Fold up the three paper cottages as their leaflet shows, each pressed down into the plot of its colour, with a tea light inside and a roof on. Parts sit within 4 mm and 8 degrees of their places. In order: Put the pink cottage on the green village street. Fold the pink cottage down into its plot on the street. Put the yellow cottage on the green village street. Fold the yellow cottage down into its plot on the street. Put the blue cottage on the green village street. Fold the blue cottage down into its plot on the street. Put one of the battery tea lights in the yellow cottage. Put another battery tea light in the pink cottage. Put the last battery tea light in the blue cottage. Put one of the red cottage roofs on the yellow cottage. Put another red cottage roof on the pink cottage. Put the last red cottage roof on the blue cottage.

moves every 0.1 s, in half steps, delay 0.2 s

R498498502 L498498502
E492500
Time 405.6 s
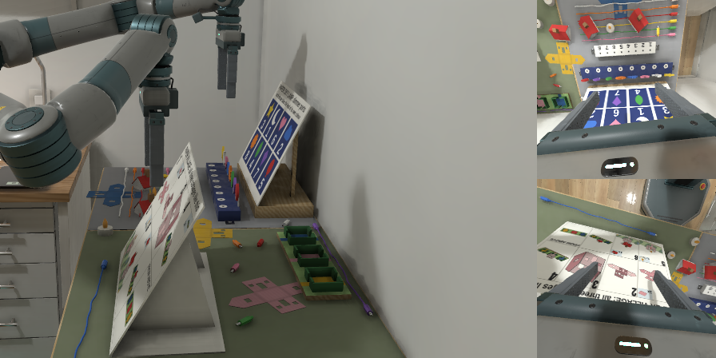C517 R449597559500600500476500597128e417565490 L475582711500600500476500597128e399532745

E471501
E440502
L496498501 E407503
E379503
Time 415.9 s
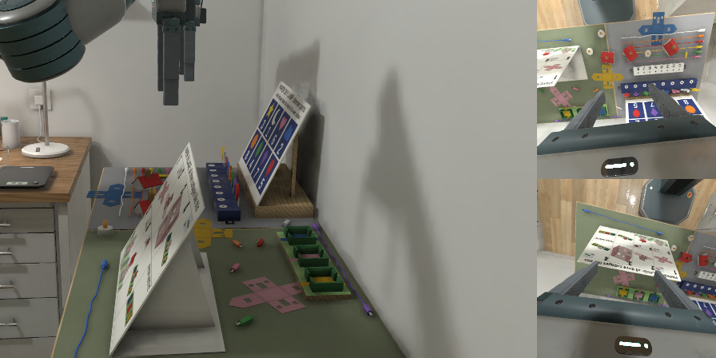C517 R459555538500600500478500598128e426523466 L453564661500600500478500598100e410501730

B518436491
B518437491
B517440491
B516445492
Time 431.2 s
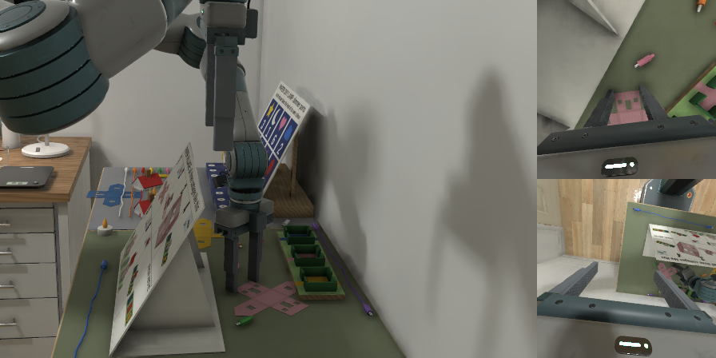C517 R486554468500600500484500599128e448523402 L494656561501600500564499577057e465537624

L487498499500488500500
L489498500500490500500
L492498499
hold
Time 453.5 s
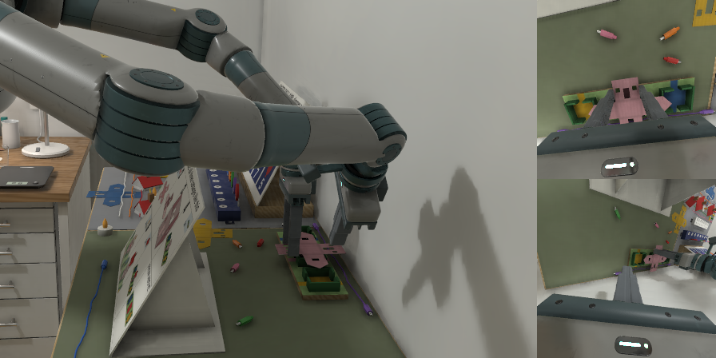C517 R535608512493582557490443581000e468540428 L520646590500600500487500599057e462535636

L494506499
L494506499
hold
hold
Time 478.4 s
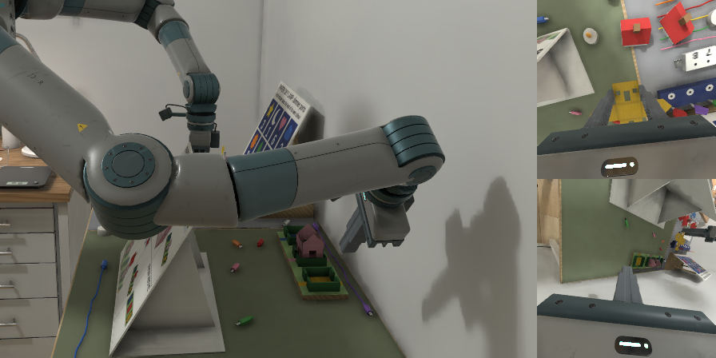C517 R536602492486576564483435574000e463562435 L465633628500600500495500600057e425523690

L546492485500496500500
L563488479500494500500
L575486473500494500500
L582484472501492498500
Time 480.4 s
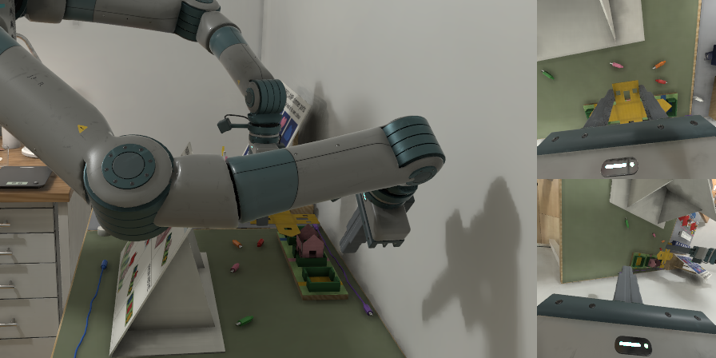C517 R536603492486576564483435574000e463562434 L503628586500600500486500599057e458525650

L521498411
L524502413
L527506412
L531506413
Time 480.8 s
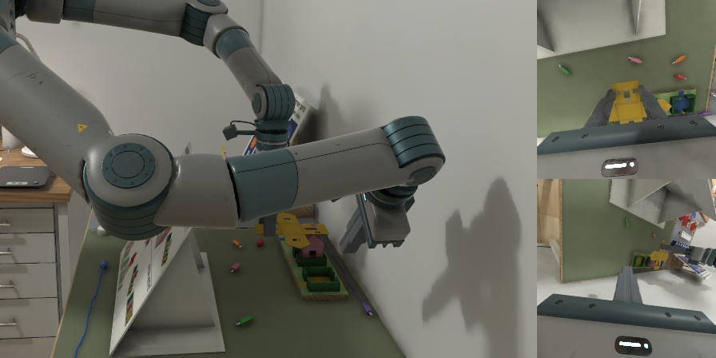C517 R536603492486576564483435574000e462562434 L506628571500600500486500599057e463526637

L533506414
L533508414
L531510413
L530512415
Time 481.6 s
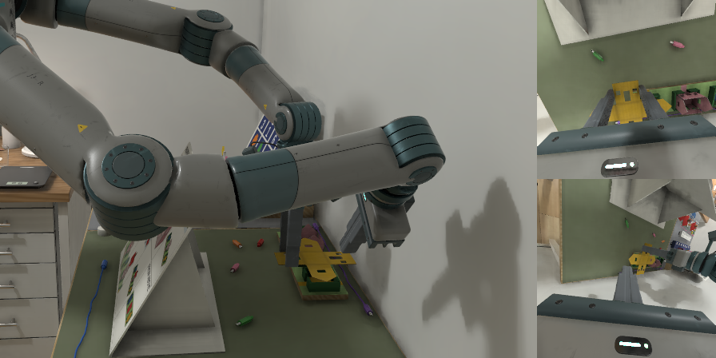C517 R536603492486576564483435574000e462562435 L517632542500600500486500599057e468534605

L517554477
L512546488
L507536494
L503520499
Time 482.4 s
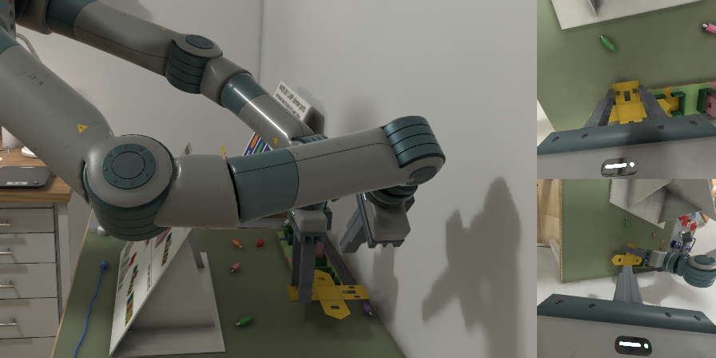C517 R536603492486576564483435574000e462562435 L523645533500600500486500599057e463545587

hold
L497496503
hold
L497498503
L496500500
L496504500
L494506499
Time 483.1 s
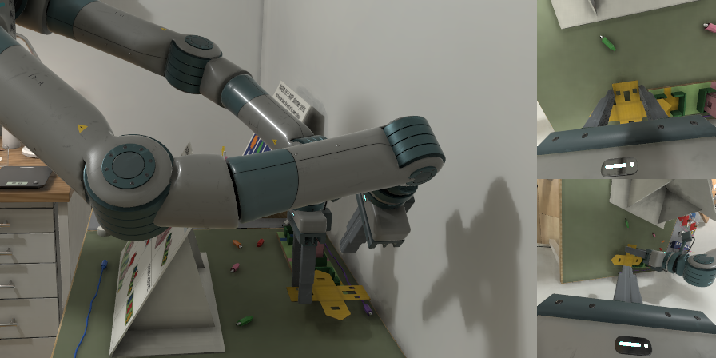C517 R536603492486576564483435574000e462562435 L523645533501600500486500599057e463545587

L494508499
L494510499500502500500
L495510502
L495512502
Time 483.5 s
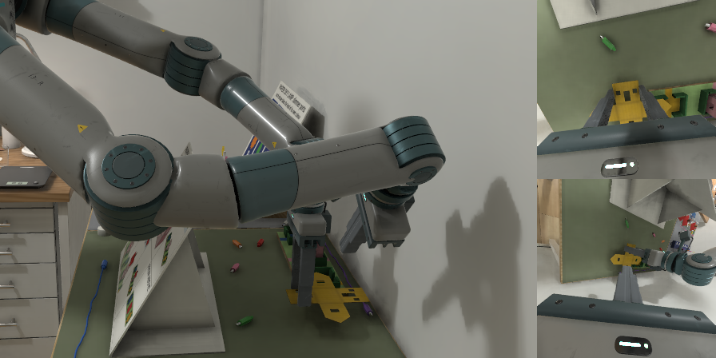C517 R536603492486576564483435574000e462562435 L523646533500600500486500599057e463546586

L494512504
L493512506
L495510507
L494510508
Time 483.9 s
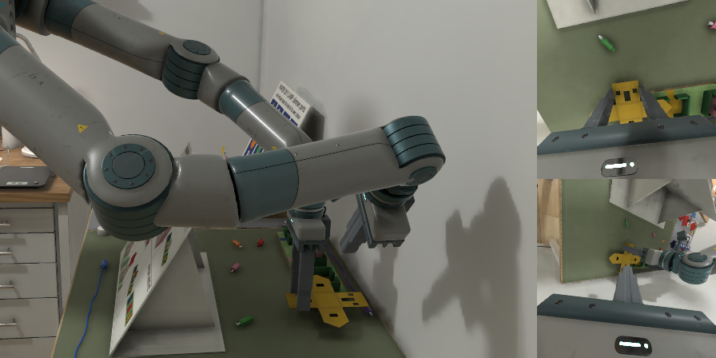C517 R536603492486576564483435574000e462562435 L522649533500600500487500599057e462547584

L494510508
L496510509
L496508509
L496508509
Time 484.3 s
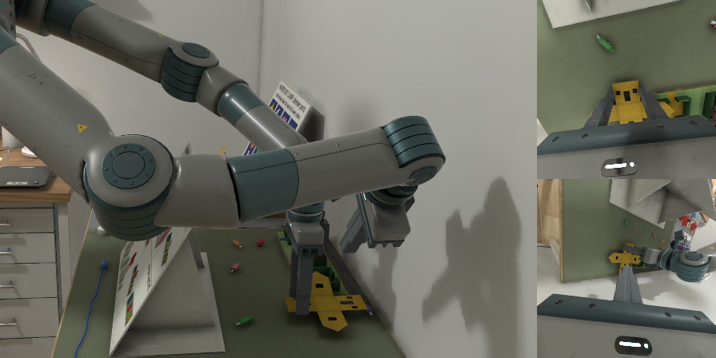C517 R536603492486576564483435574000e462562435 L522650533500600500487500599057e462549585

L495508511
L494508513
L494508513
L494508513
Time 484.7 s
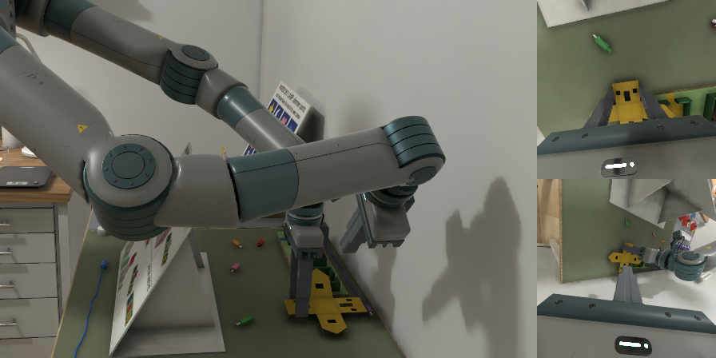C517 R536603492486576564483435574000e462562435 L522652534500600500487500599057e461550585

L495506511
L495504511
L496502509
L496500509
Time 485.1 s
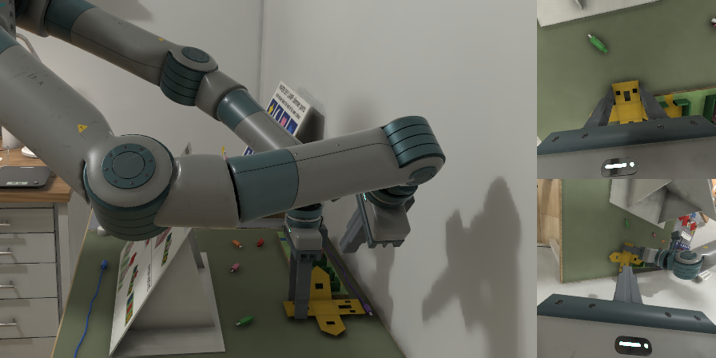C517 R536603492486576564483435574000e462562435 L522654536500600501487500599057e461551586

hold
hold
hold
hold
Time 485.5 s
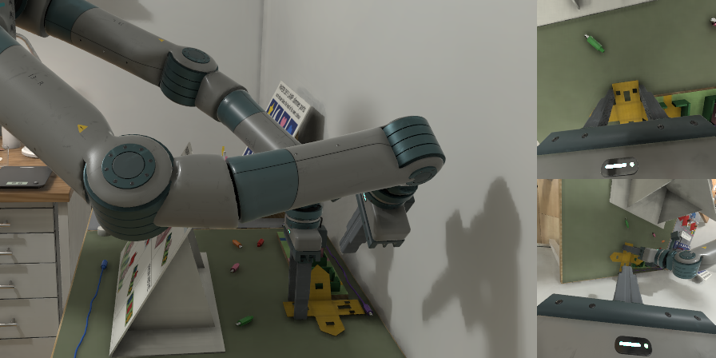C517 R536603492486576564483435574000e462562435 L522655537500600500487500599057e461551587

hold
hold
L494496504
L493496506
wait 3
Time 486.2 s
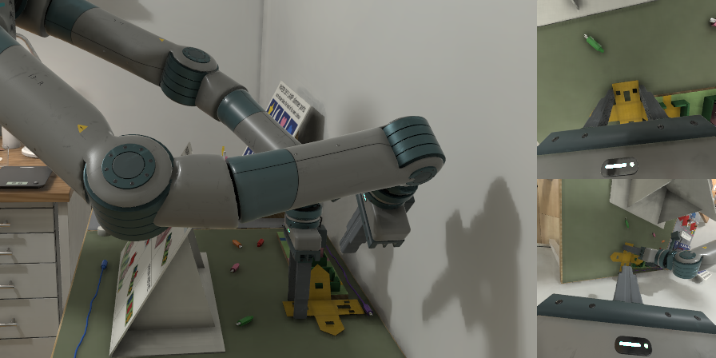C517 R536603492486576564483435574000e462562435 L522655538500600501487500599057e461551588

hold
L496492500
L496486500
L496478500
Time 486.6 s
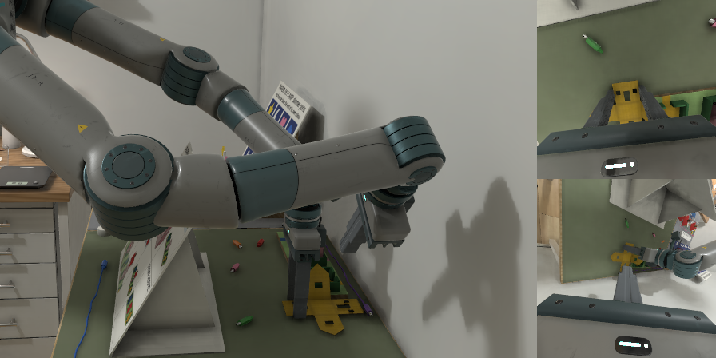C517 R536603492486576564483435574000e462562435 L521655538500600501487500599057e462551588

L495472502
L495466502499500502500
L497460503
L497458503
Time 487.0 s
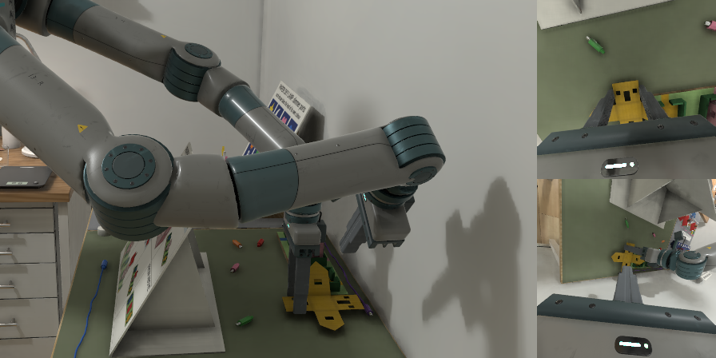C517 R536603492486576564483435574000e462562435 L521652538500600501487500599057e462549589

L498460504
L500468511
L499476522498498499500
L499488532
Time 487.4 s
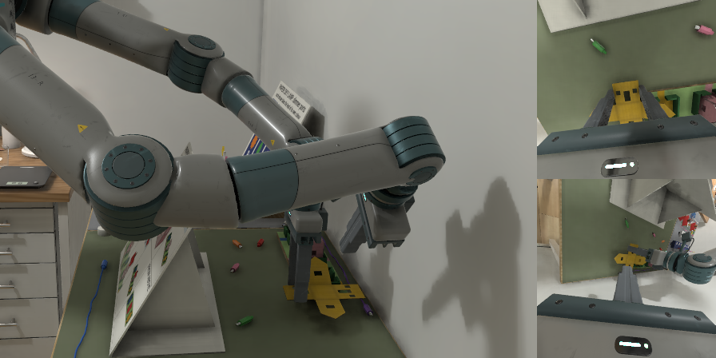C517 R536603492486576564483435574000e462562435 L521646538500600500487500599057e464545592

L501494539
L502498540
L503500543
L502500542
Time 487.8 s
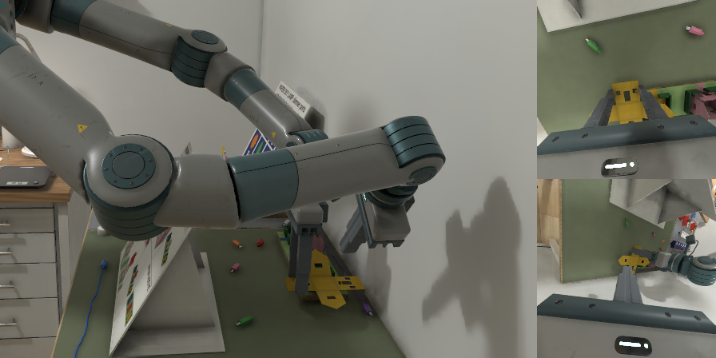C517 R536603492486576564483435574000e462562435 L522644543500600500486500599057e465543598

L499500543
L499498539
L500498535
L501498529
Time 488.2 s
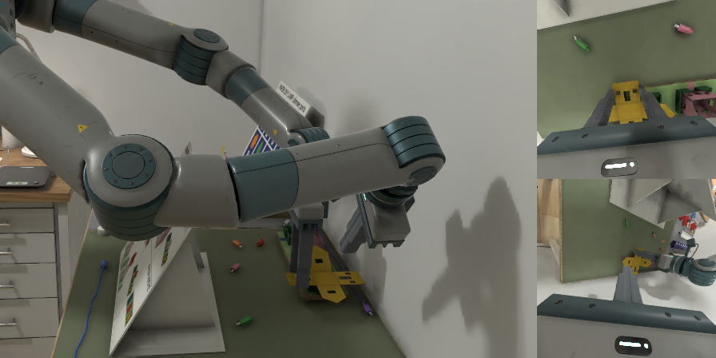C517 R536603492486576564483435574000e462562435 L523645549500600500486500599057e465543603

L498498521
L498498514
hold
hold
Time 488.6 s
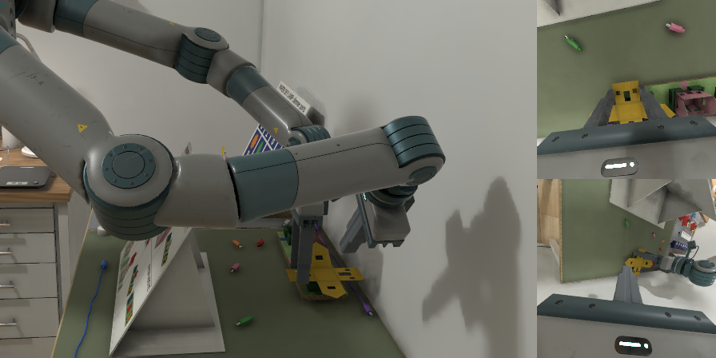C517 R536603492486576564483435574000e462562435 L523645553500600500486500599057e465543607

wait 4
L497498501
hold
hold
L497498497
L497498492
L496498485
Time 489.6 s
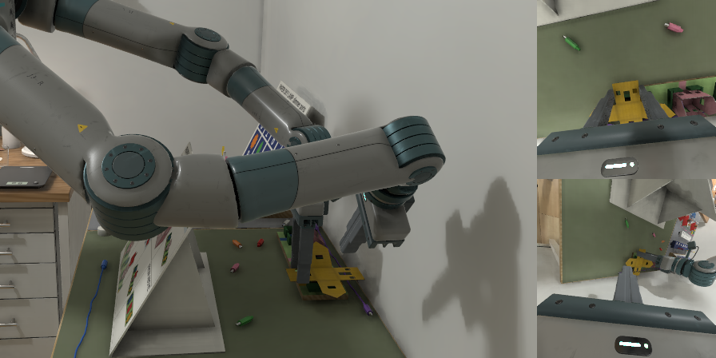C517 R536603492486576564483435574000e462562435 L523645554500600500486500599057e465543608

L494498478
L494498469
L494496463
L496496459
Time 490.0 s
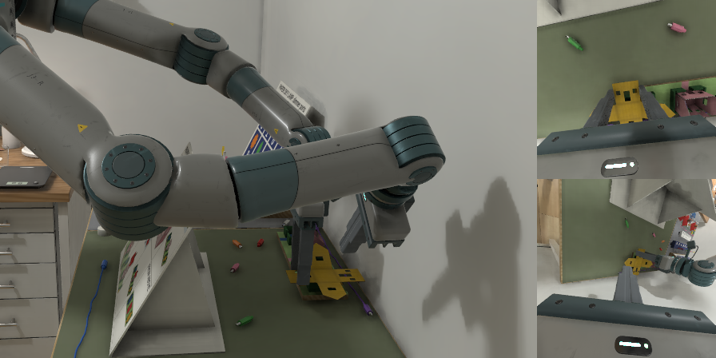C517 R536603492486576564483435574000e462562435 L523645552500600500486500599057e465543606

L496498459
L494498458500502500500
L493498460
L493498460
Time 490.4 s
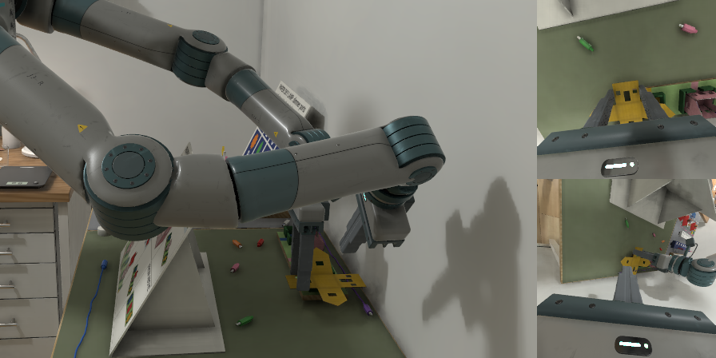C517 R536603492486576564483435574000e462562435 L523645545500600500486500599057e465544600

L492500462
L493504465501500498500
L492510473
L494518482
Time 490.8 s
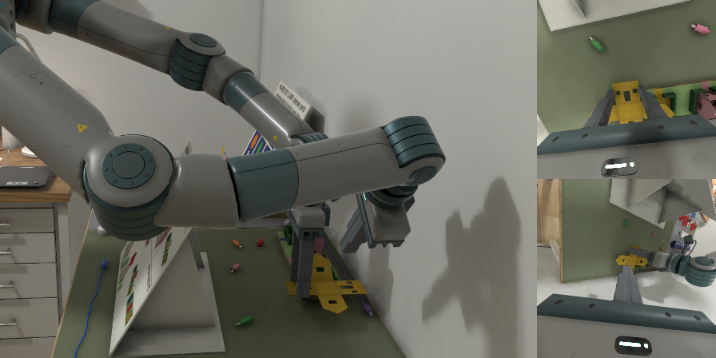C517 R536603492486576564483435574000e462562435 L522645538499600500487500599057e464545593

L494522493
L496520498500500500500
L496516500
hold
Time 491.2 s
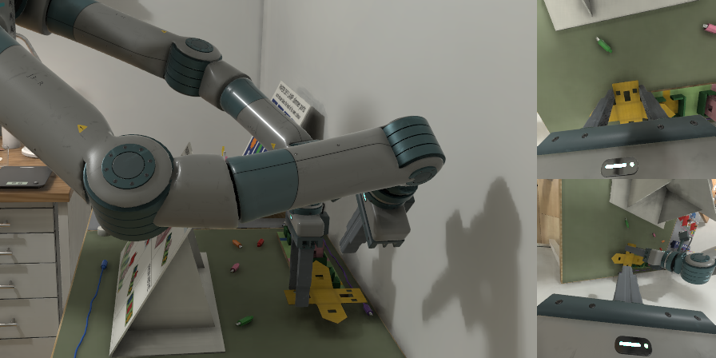C517 R536603492486576564483435574000e462562435 L522648535500600500487500599057e463547588

hold
hold
hold
L497498503
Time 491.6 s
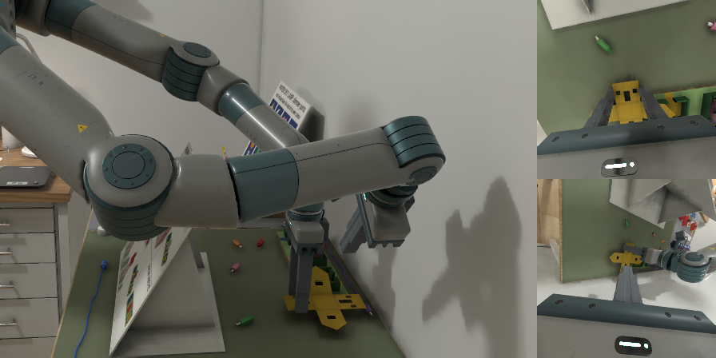C517 R536603492486576564483435574000e462562435 L522650534499600500487500599057e462549586

L498498504
L498500506
L497502507
L496504509
L495504511
L495504511
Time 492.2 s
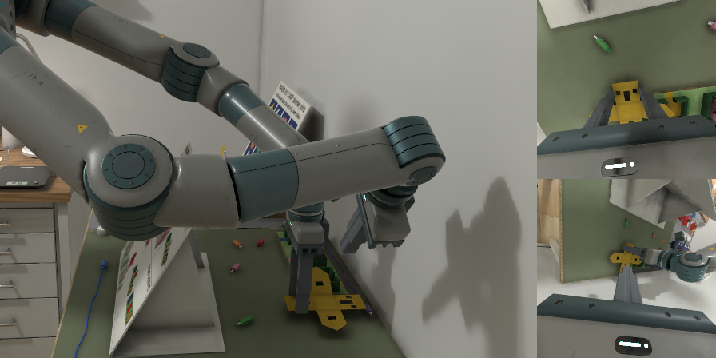C517 R536603492486576564483435574000e462562435 L522651535500600500487500599057e462549586

L495502511
L494500513
L494498515
L496496515
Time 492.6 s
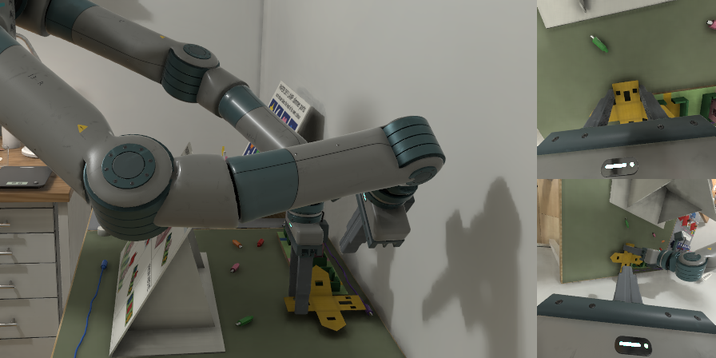C517 R536603492486576564483435574000e462562435 L522652536500600500487500599057e462549587

L496496514
L496496514
L496496514
L494496513
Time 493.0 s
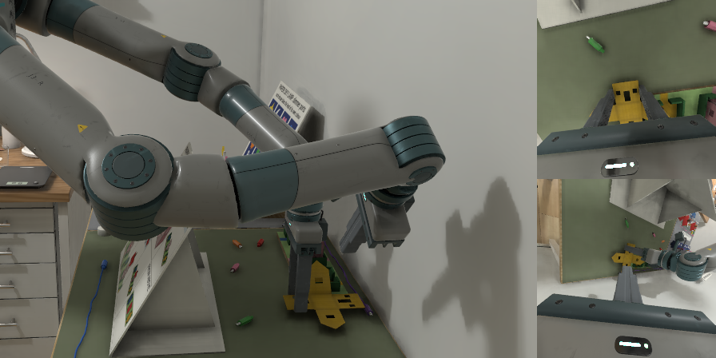C517 R536603492486576564483435574000e462562435 L522652538500600500487500599057e462549589

L494496513
L495496511
L495498511
L496498509
